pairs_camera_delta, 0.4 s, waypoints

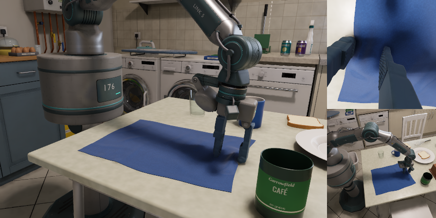R 145 109 633, -10 94 32, -88 -24 42, 46. Camera 294, 1 -96 -28

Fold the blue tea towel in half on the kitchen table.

position x=-4 y=+4 z=+4 rotation rx=+0.7 ry=-0.3 rz=+1.1 grip=-11
